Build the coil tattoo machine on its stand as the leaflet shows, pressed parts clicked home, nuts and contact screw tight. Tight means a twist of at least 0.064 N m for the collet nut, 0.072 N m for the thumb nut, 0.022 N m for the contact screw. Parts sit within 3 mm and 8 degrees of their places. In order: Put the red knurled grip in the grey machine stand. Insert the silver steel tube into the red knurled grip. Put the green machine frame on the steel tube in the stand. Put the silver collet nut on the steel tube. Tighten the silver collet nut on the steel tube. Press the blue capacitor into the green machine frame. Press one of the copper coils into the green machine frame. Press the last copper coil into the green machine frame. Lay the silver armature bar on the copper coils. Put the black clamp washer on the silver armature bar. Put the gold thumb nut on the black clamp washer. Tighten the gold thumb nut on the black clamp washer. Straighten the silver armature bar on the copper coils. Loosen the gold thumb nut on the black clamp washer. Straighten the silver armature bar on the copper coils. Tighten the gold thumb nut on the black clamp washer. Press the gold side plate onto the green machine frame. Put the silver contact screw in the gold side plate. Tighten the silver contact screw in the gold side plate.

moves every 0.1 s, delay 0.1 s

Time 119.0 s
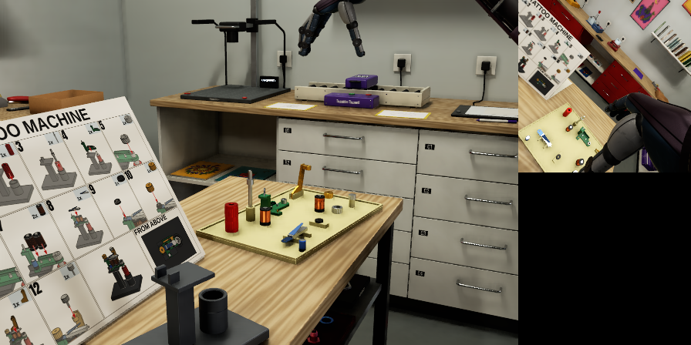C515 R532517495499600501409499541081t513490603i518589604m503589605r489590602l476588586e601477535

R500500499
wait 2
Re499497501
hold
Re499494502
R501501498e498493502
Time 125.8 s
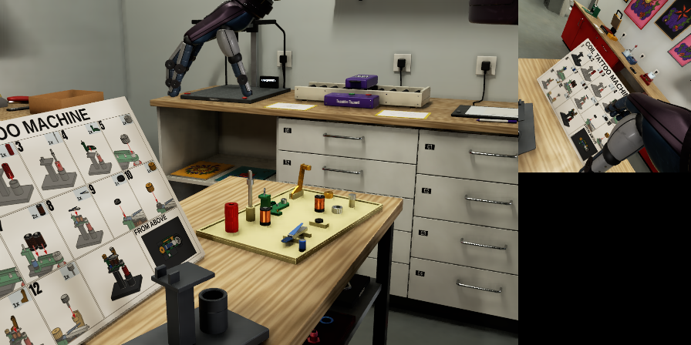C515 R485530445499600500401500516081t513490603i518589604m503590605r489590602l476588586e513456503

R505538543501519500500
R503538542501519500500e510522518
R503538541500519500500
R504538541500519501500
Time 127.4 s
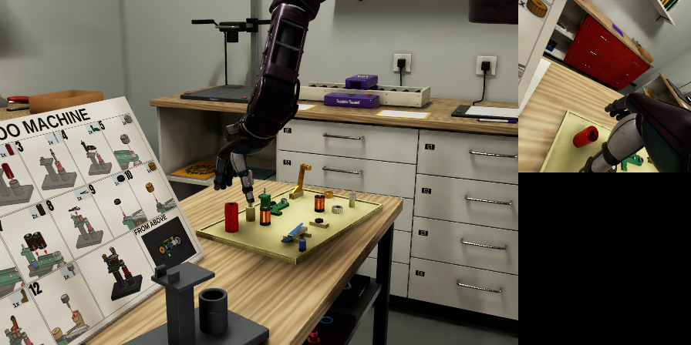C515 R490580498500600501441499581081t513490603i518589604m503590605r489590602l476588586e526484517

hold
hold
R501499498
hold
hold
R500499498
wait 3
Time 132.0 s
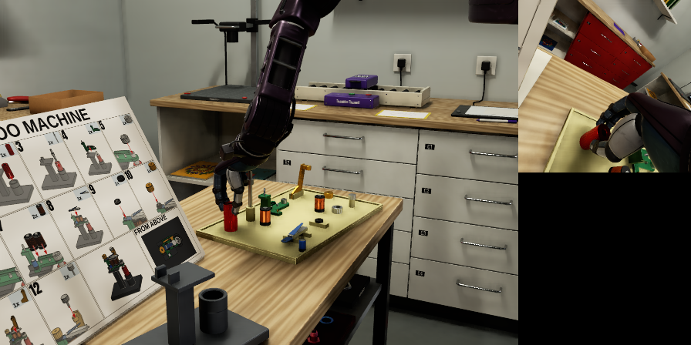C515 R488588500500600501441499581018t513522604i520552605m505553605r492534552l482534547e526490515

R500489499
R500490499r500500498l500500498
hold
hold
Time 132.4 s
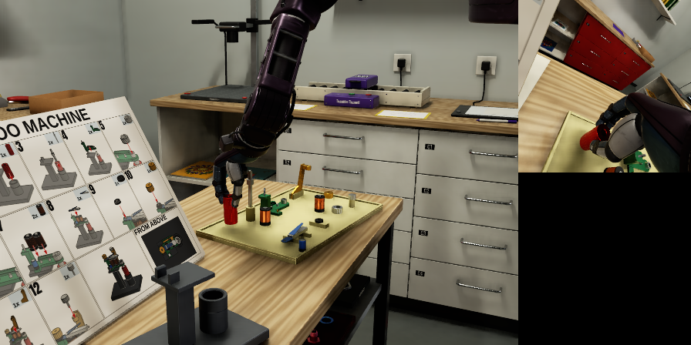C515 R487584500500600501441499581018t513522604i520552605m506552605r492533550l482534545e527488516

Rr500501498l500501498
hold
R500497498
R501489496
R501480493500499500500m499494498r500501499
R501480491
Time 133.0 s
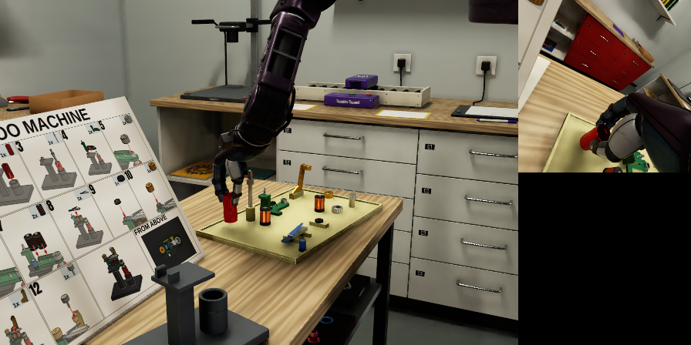C515 R487582499499600501441499581018t513522604i520552605m505552605r492534548l482535543e527486518

R500485488500499500500
R500485480500498500500
R500482470500497500500
R499481459500496500500
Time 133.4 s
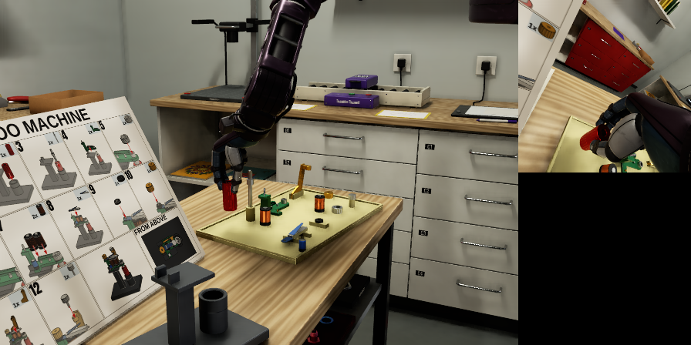C515 R487575493499600501439499579018t513522604i520552605m505552605r492535547l482535543e526484517

R499483452500496500500e479497478
R500486447500496500500e471492467
R501488447500496500500e466485457
R500490447500496500500e467482451
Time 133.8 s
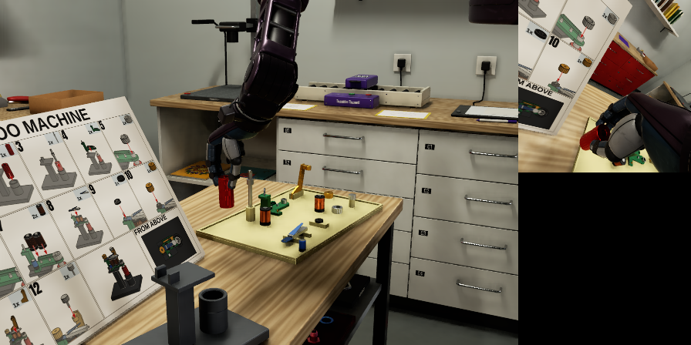C515 R487568474499600500435499576018t513522604i520552605m505552605r492535547l482535543e515481504

R499492446500495500500e471484448
R499494446500495500500e477490447
R499496446499496500500e482491446
R499497445499496500500e485488440
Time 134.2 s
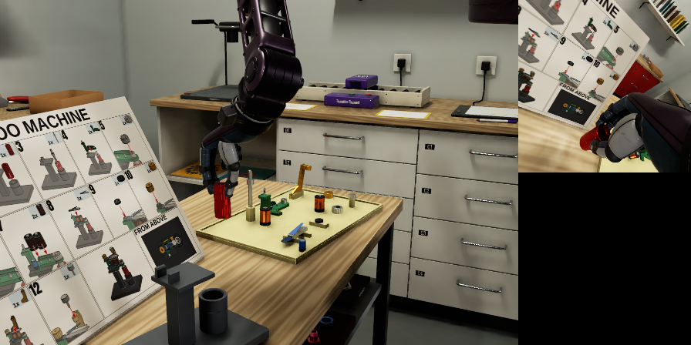C515 R486566452499600500430499571017t513522604i520552605m505552605r492535547l482535543e504476482

R500499445500496500500e490491440
R500500444500495501500e496499447
R500502445499496501500
R501507451499496500500
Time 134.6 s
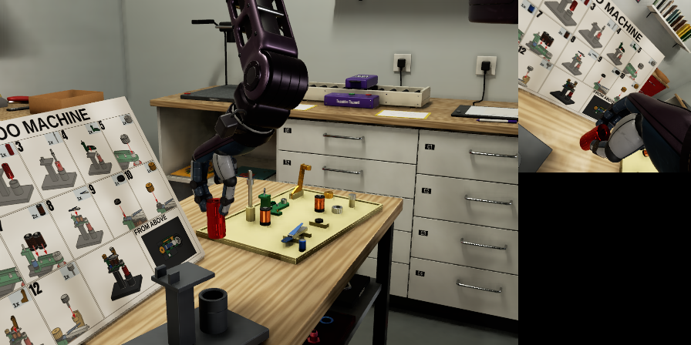C515 R485566430498600500426499567017t513522604i520552605m505552605r492535547l482535543e502475460

R500510459499496500500
R500509470e505517480
R501507479500498501500e504518491
R501507486e504517496
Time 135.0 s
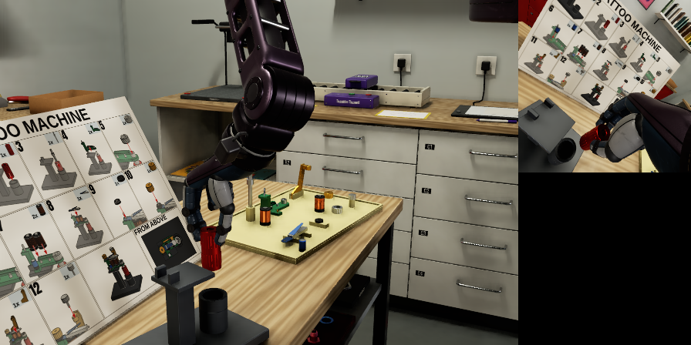C515 R485569414498600499423499564017t513522604i520552605m505552605r492535547l482535543e504482451

R501509489e504515495
R500507494
Rt500512497i499493498r499501500
R501500499
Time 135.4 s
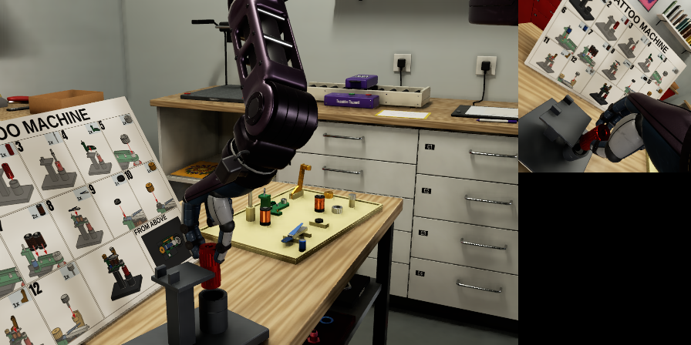C515 R484572411498600499423499563017t513522604i520552605m505552605r492535547l482535543e505486449

hold
hold
hold
hold
R502500501
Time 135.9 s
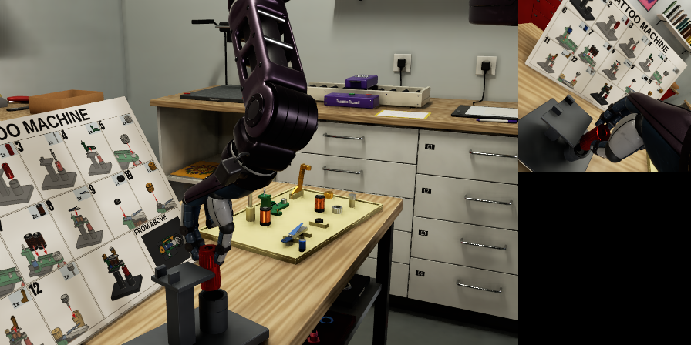C515 R485573411498600499422499563017t512522604i520552605m505552605r491536547l482535543e505486449

hold
hold
hold
R502503498500500501500
R503505497501500502500
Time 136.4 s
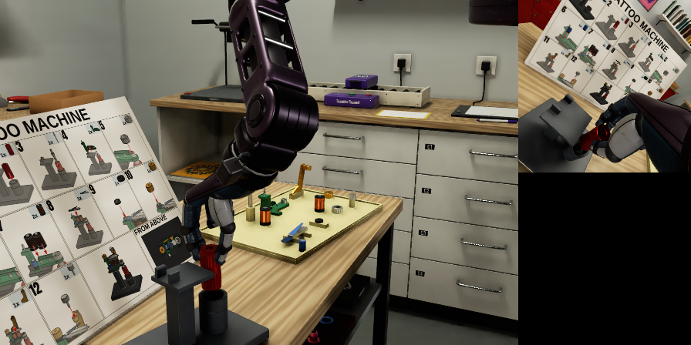C515 R485573411498600499422499563017t512522604i520552605m505552605r491536547l482535543e505486449

R503505497
R502503497
R501503498
R501504499
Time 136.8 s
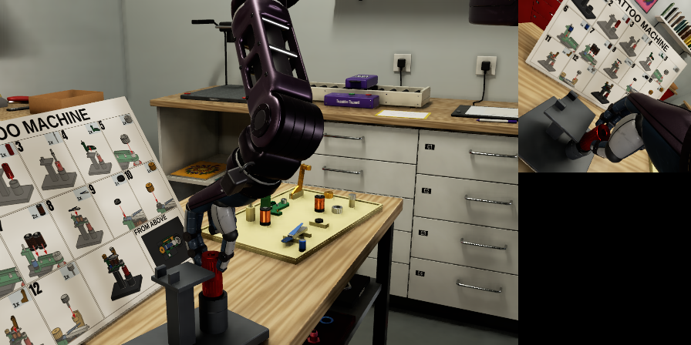C515 R485575410496600500423497563017t512522604i520552605m505552605r491536547l482535543e506488447

R501504499
R501505499
R501505499
R501505500
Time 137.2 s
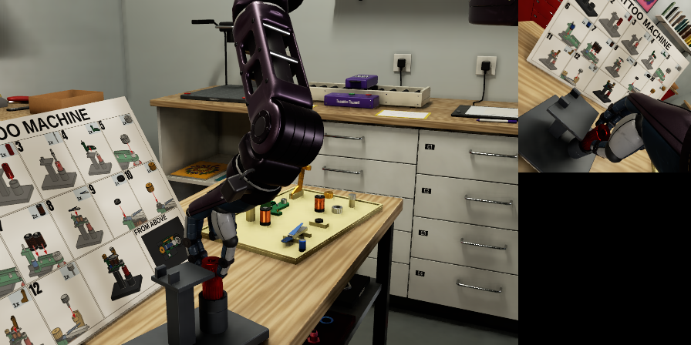C515 R485577410496600500423497563017t512522604i520552605m505552605r491536547l482535543e506490447

R501505500
R501504500e502507503
R501503500
hold
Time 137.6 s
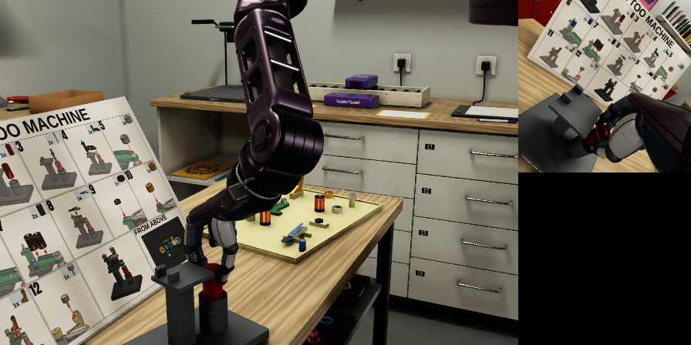C515 R485579410496600500422497563017t512522604i520552605m505552605r491536547l482535543e507492448

R501500500
hold
hold
Rt501506499i499496499m500497499
Rt500501500i500500501m500499500
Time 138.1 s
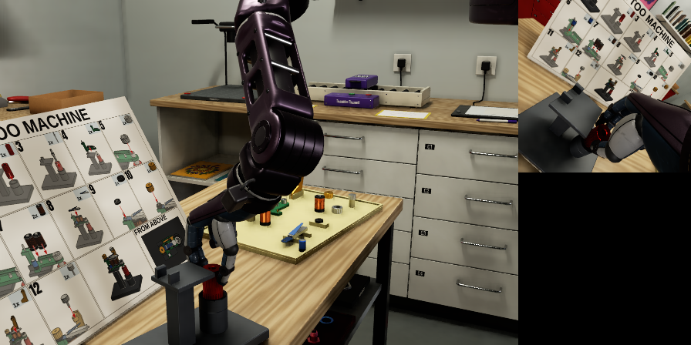C515 R485579410496600500422497563018t513521604i520552606m505552605r491536547l482535543e507492448

Rt500498500i500502500m500502500
Rt500496500i500504500m500505500
Rt500496500i500504499m500505500
hold
Rt500501500i500504500m500503500r500499503l500499502
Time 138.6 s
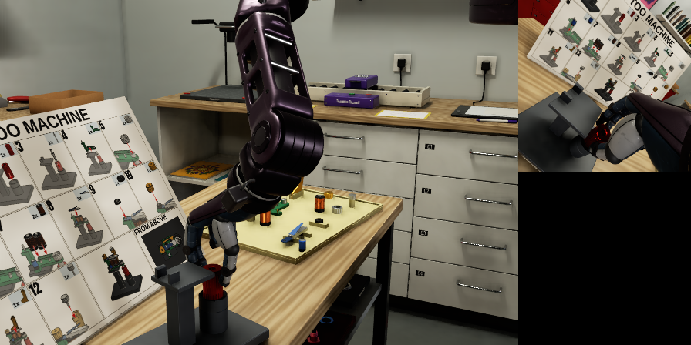C515 R485579410496600500422497563026t512518604i520556605m505557605r491536547l482535543e507492448

Rl500499504
Rl501498504
Rm501501500r501498503l500500502
Rr501498503l501499502
